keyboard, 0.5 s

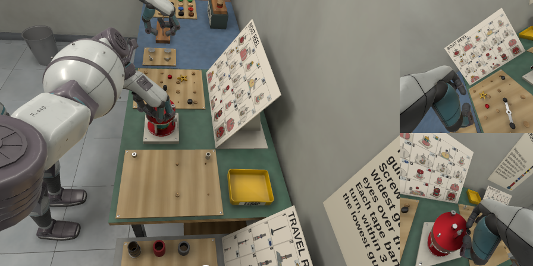R -96 622 551, 1 100 0, 88 -1 -48, 9, tips 23 37 133, 28 79 135, 9 53 89. L -102 539 903, 0 100 0, -100 0 -7, 13, tips 24 -35 134, 26 -81 135, 9 -54 93. Base. Camera 728, 6 78 62, 100 -8 0

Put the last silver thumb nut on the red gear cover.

R> r2 index -2 -1 0 middle 0 1 1 L> a2 r4 s13 x6 thumb 1 -6 -2 index 1 6 -2 middle 0 0 -2
